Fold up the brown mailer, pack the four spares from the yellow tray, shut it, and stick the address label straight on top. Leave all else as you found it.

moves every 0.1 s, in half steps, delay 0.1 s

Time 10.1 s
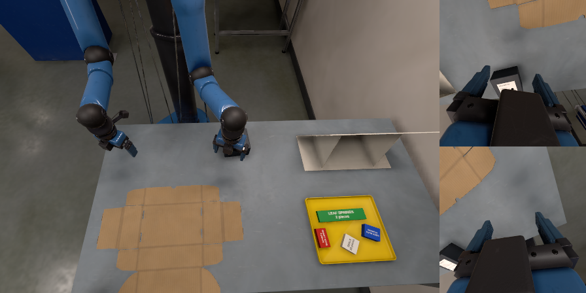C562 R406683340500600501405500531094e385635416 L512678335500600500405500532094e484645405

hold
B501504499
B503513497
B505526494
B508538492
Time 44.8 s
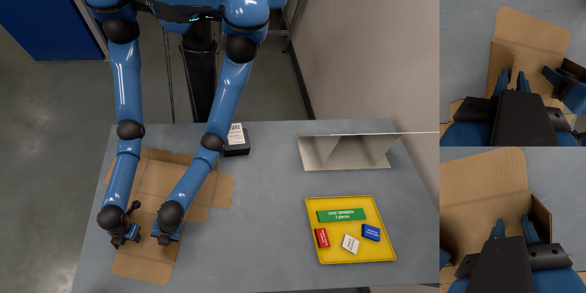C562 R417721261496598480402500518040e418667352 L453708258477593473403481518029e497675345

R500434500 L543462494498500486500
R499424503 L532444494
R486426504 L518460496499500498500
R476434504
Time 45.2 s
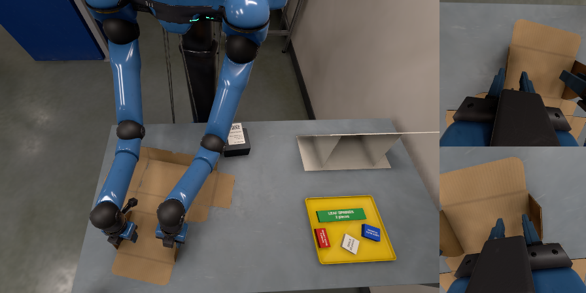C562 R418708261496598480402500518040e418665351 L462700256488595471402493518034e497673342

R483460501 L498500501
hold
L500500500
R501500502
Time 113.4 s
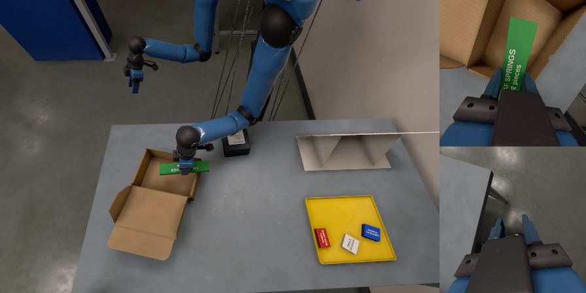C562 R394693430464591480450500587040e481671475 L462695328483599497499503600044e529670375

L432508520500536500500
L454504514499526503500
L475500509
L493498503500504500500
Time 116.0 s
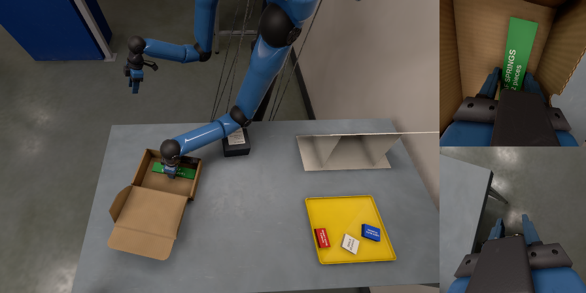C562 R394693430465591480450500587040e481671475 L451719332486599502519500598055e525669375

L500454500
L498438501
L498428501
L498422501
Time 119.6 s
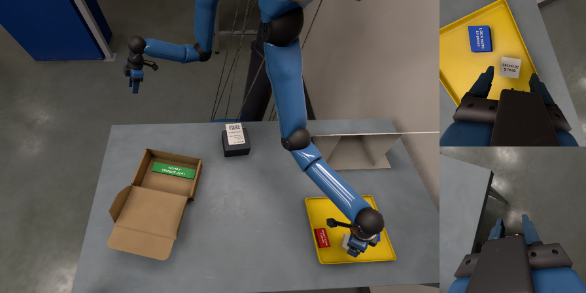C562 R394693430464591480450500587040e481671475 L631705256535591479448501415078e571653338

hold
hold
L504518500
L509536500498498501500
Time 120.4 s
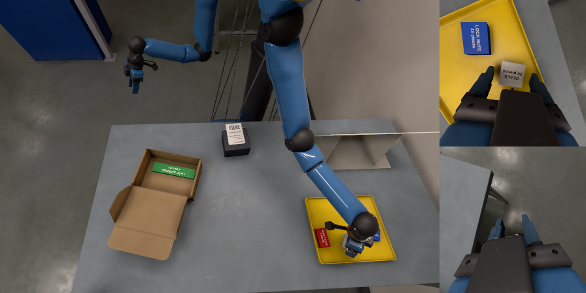C562 R394693430464591480450500587040e481671475 L634717256535591479449500414078e573651336

L500514500
hold
hold
L498500501500500500460
L498500501500500500460
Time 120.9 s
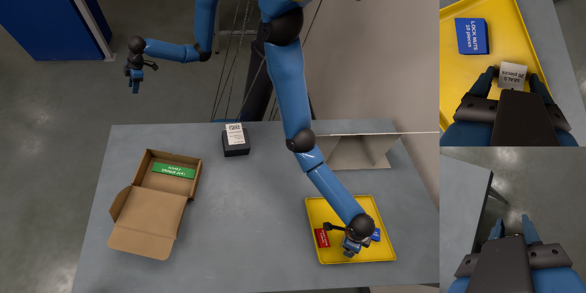C562 R394693430464591480450500587040e481671475 L634719256535591479449500414078e573650336

L500500500500500500460
L500500500500500500460
L500500500500500500460
L501500502500500500490
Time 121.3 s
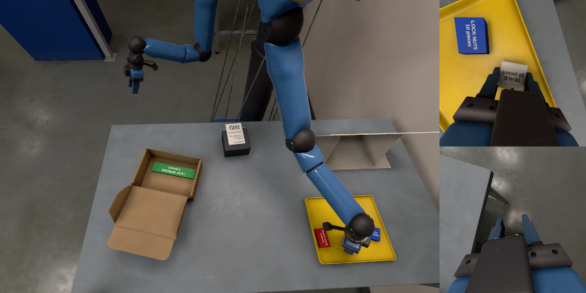C562 R394693430464591480450500587040e481671475 L634719256535591479449500414054e573650336

L501500502500500500490
L500500500500500500490
hold
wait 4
L500486500
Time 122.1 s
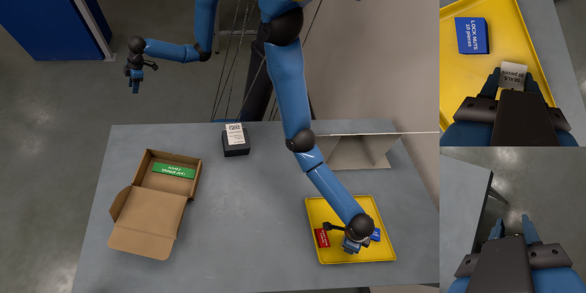C562 R394693430464591480450500587040e481671475 L634719256535591479449500414053e573650336

L500472500
L501462502
L497458503
L473466512499504503500
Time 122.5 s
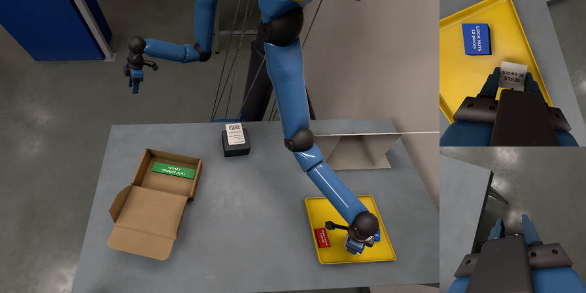C562 R394693430464591480450500587040e481671475 L633711256535591479449500414053e572652338

L441478524499510503500
L415478536497514503500
L398474541495516504500
L390472547495516504500
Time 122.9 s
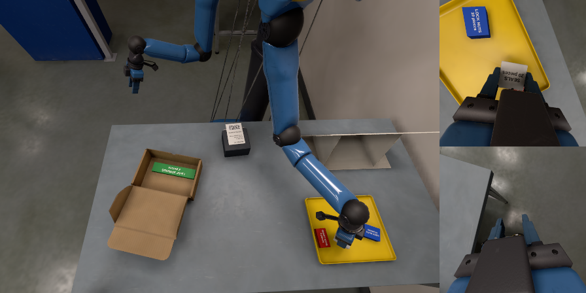C562 R394693430464591480450500587040e481671475 L616706264531591473441496420053e562662350

L386470549497516503500
L385470547497518503500
L385472547496518506500
L385472547496518506500
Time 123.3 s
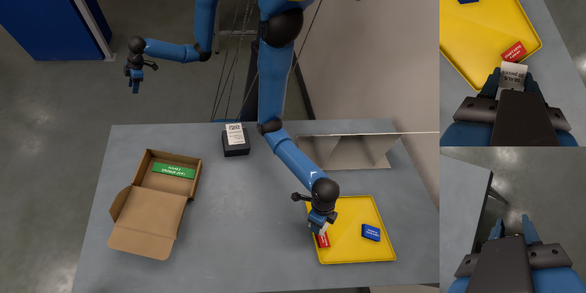C562 R394693430464591480450500587040e481671475 L594700273526591468432493427053e553668362

L387472546496518506500
L385472547496518506500
L385470547495518504500
L385470547495518504500
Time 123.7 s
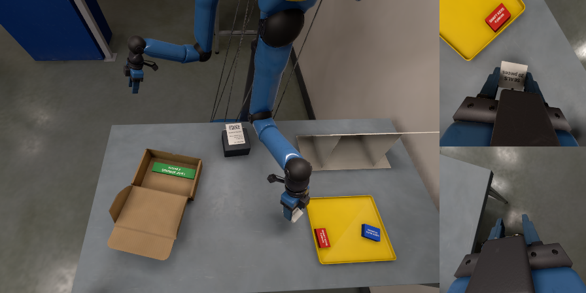C562 R394693430464591480450500587040e481671475 L569693283518591462423488437053e545671376

L385470547496520506500
L383472548496520506500
L382472549496518506500
L383472548496518506500
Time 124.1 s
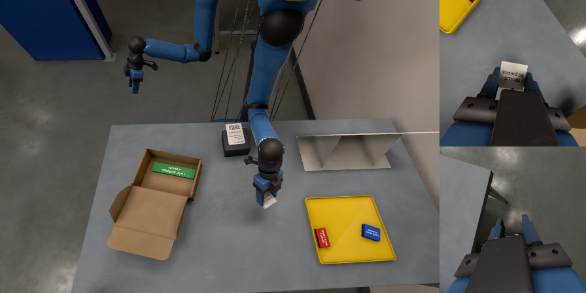C562 R394693430464591480450500587040e481671475 L544686294509590456416484449053e543672389

L383474548498520505500
L380484541498520501500
L377496533499522498500
L374510528501524497500
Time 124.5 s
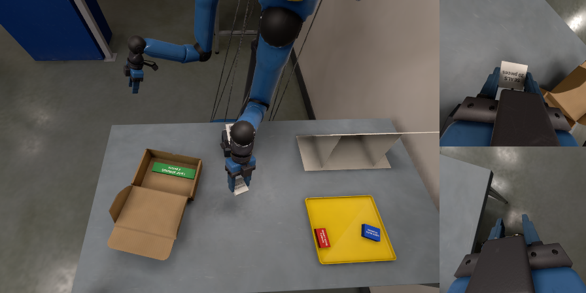C562 R394693430464591480450500587040e481671475 L518682304502589454409482462053e546671393

L375518524502524495500
L373520520502524495500
L373522520504526494500
L374522522503526492500
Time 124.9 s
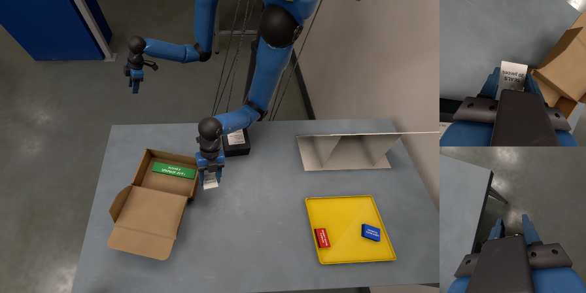C562 R394693430464591480450500587040e481671475 L487686309498589455403488481053e540672384

L374520522501524493500
L374520522502524495500
L376520523502524495500
L378518522501524493500
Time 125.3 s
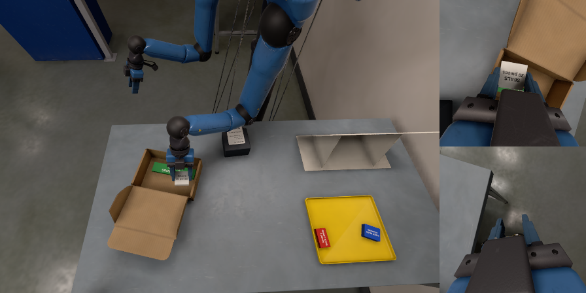C562 R394693430464591480450500587040e481671475 L460691314495590457400494499053e526670376

L382518520503524492500
L394516517502522495500
L410514514503518497500
L432510511501514497500
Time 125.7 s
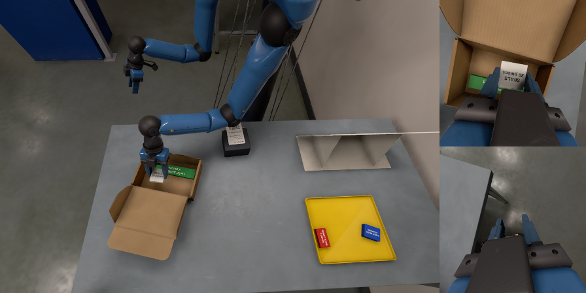C562 R394693430464591480450500587040e481671475 L437694318494591459401499514053e511665372

L453506508501510497500
L476504504
hold
hold
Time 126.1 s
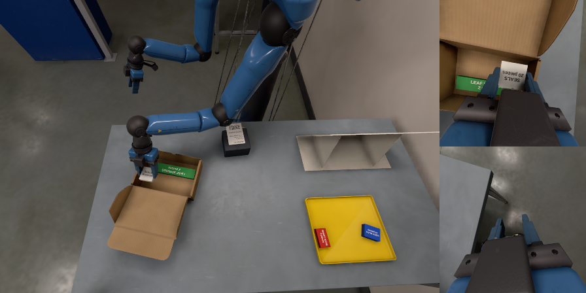C562 R394693430464591480450500587040e481671475 L430696319493591460402501518053e506663371

hold
L502520499
L502544499
L502562499498502501500
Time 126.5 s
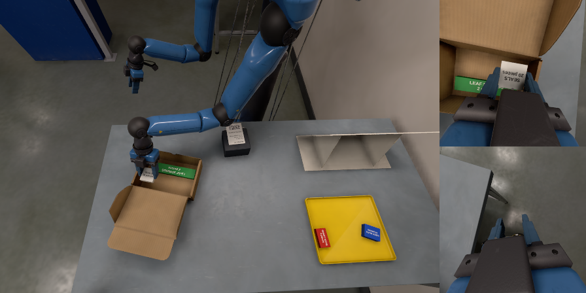C562 R394693430464591480450500587040e481671475 L431700319493591460402501518053e508663372

L500570500
L501564502
L501550502
L500540500
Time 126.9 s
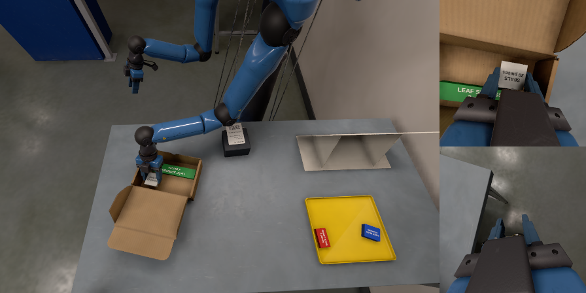C562 R394693430464591480450500587040e481671475 L431714319492591459402500519053e510664373

L500532500
L500516500
hold
hold
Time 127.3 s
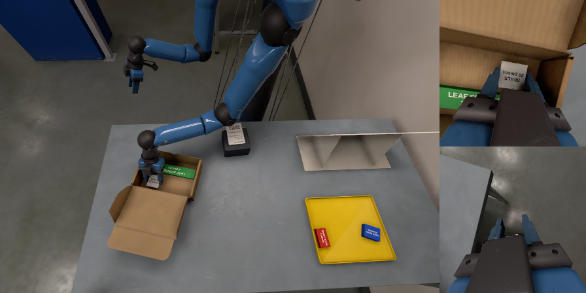C562 R394693430464591480450500587040e481671475 L431719319492591459402500519053e510664373

L500500500500500500515
L500500500500500500512
hold
hold
hold
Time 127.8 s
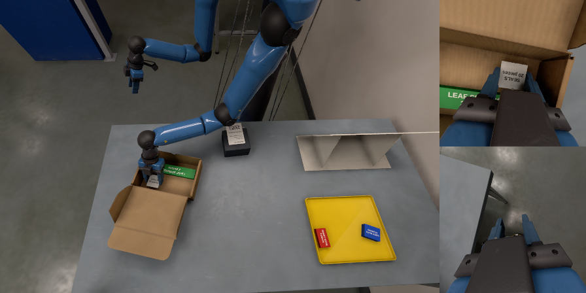C562 R394693430464591480450500587040e481671475 L431719319492591459402500519065e510664373

hold
L500496500
L500482500
L500464500
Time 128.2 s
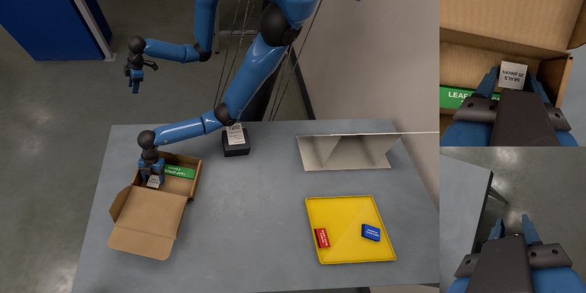C562 R394693430464591480450500587040e481671475 L431718319492591459402500519065e510664373

L501446502
L501432502
L500426500
L505428498500498500500
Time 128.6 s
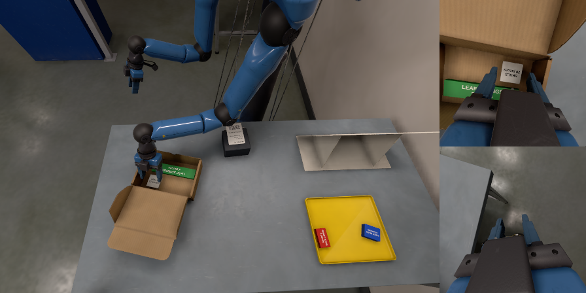C562 R394693430464591480450500587040e481671475 L431703319492591459402500519065e509664372

L535454491500492500500
L571482481502486499504
L599494475501482497500
L614494471499480498500
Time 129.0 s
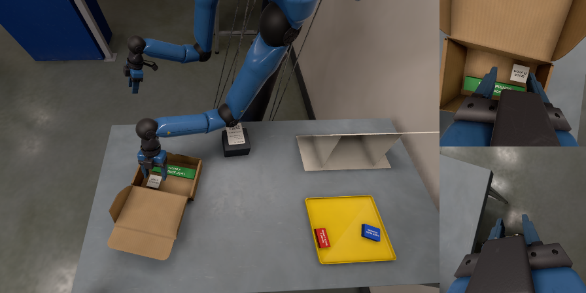C562 R394693430465591480450500587040e481671475 L441696316495591459401500512065e512665372

L623494471497478499500
L623494471497478499500
L625496470499478498500
L625496470500476500500
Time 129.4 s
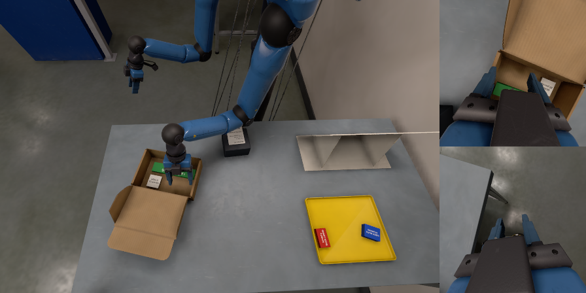C562 R394693430465591480450500587040e481671475 L471695309503591458400500494069e531670377

L625496470500476500500
L625496470499478498503
L625496470498478496500
L623494471499476498500
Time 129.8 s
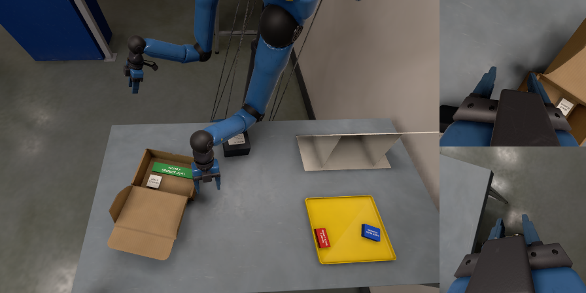C562 R394693430465591480450500587040e481671475 L499694302510591459403500477069e540672383

L625492470499476498500
L625492470499478498497
L625494470499478498500
L625496470499478498500
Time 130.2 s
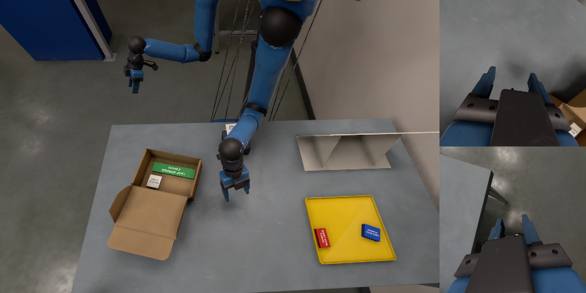C562 R394693430465591480450500587040e481671475 L526692296516591462408500461069e543672387

L627498469498476496500
L625500470499476498500
L625506470499478498500
L625510470499478498500
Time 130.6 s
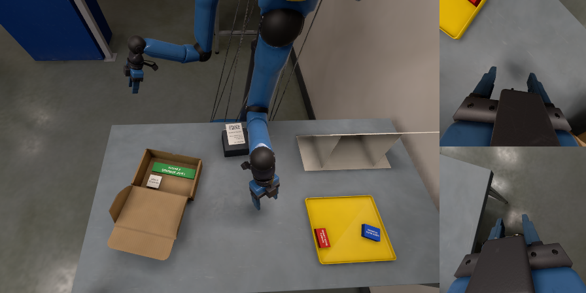C562 R394693430465591480450500587040e481671475 L551692291522591465415500447069e543672385

L625512470499476498505
L626516472498476496500
L625516470499478498500
L625514470499478498503
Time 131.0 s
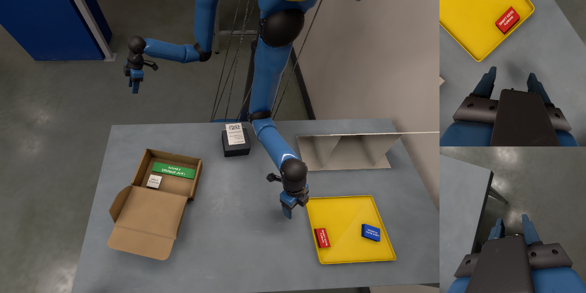C562 R394693430465591480450500587040e481671475 L582696284529591469427500432073e546671374

L625514470499478498500
L623516471499478498500
L622514469499476498500
L622514469499476498500
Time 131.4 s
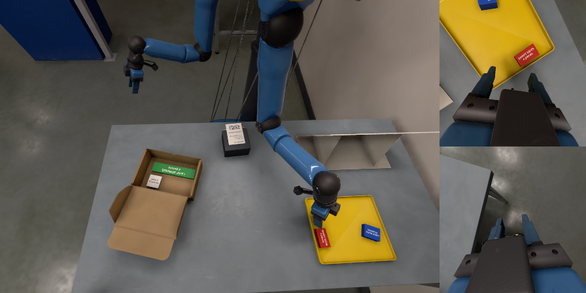C562 R394693430465591480450500587040e481671475 L609699277534591475440501420072e555667361

L623514471497478499500
L624514473497478499500
L621514472499478498504
L617512472499480498500
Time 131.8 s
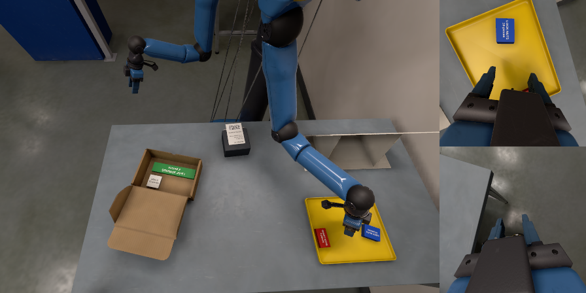C562 R394693430465591480450500587040e481671475 L636703271538590480454500411072e569659348

L605508475499482498500
L588506480499484498500
L563506485499488498505
L543504489499492498500
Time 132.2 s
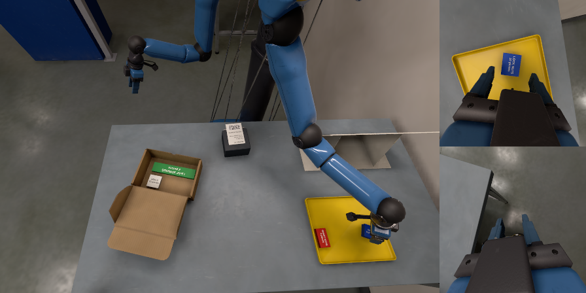C562 R394693430464591480450500587040e481671475 L655705267541590485465500406077e581648338

L524500494497496499497
hold
L500500500500500500500
hold
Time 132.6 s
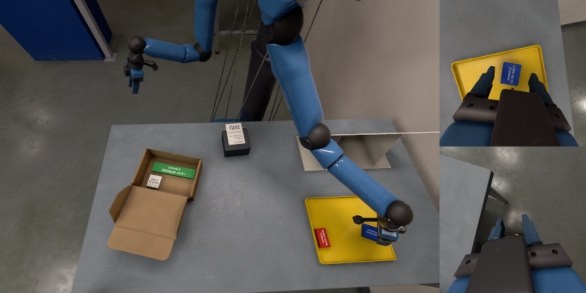C562 R394693430464591480450500587040e481671475 L658705266541590485467500406074e584645337

hold
hold
L499514498
L499532498
L497544499
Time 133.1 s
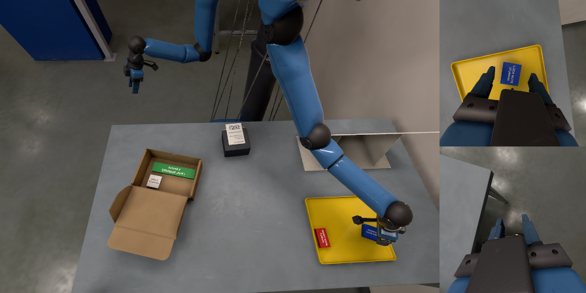C562 R394693430464591480450500587040e481671475 L658707266541590485467500406074e584645336

L498546501
L500540500
L500530500
L500516500
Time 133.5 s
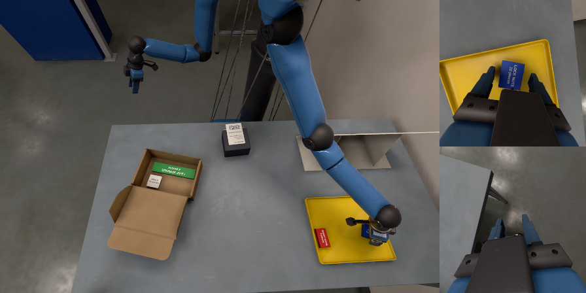C562 R394693430464591480450500587040e481671475 L658717266541590486467500406074e585642334

hold
hold
L500498500500500500460
L500500500500500500460
L500500500500500500460
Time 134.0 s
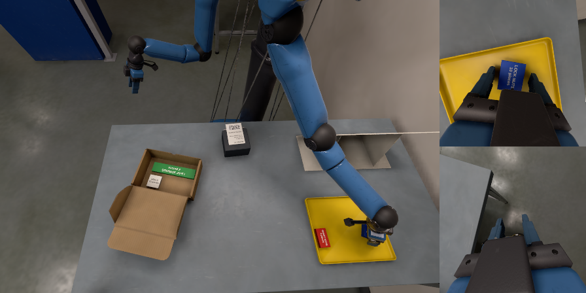C562 R394693430464591480450500587040e481671475 L658718266541590485467500406074e586642334

hold
L501498502500500500460
L501500502500500500460
L500500500500500500490
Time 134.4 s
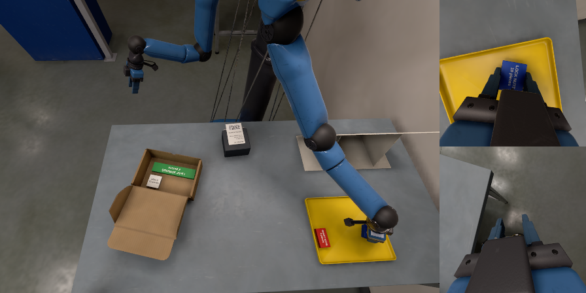C562 R394693430464591480450500587040e481671475 L658718266541590485467500406049e585642334

L500500500500500500490
L500500500500500500490
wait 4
L498486501
L498472501
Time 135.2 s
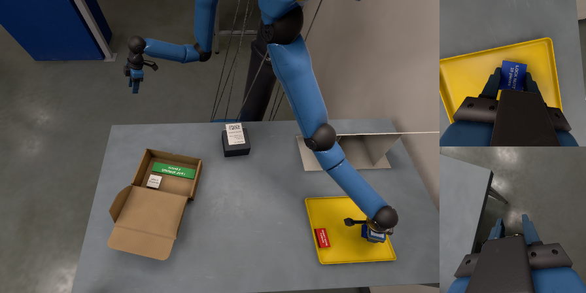C562 R394693430464591480450500587040e481671475 L658718266541590486467500406049e585643335

L500464500
L496460500
L466468507500506500500
L432478515500514500500
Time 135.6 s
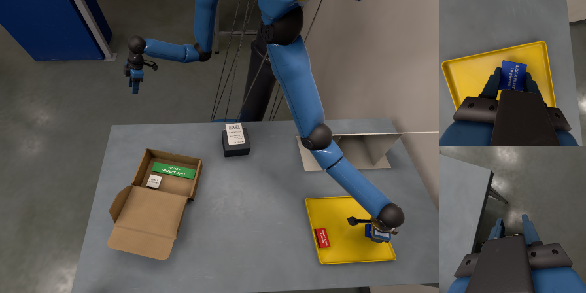C562 R394693430464591480450500587040e481671475 L657711266541590485467500406049e584645336

L404480521500520500500
L386474525500524500500
L375472530500526500500
L373472531500528500500
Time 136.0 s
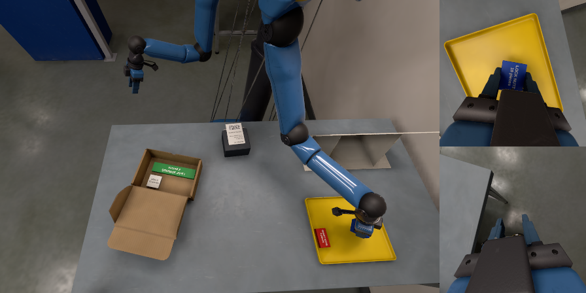C562 R394693430464591480450500587040e481671475 L638706270539590479454500411049e570659348

L373472531500528500500
L371472530500526500500
L373474529503526501500
L374474528503528501500
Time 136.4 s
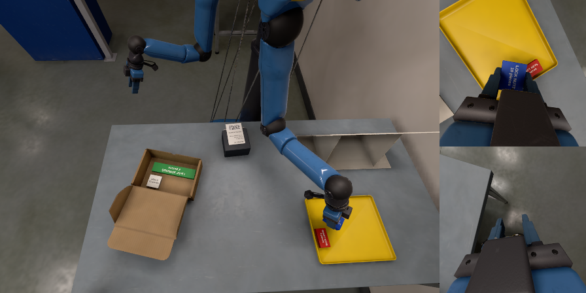C562 R394693430464591480450500587040e481671475 L609699277534589471437500423049e555668363

L373474531500528500500
L373474531500526500500
L372474531501528502500
L371478530501528502500
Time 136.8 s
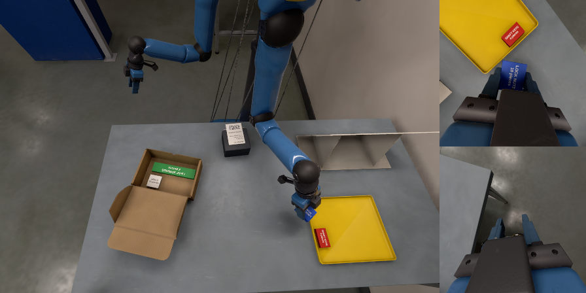C562 R394693430464591480450500587040e481671475 L581693284529589466422501437049e546671375

L371486530501528502500
L370492528501528502500
L371500530501528502500
L369504530501528502500
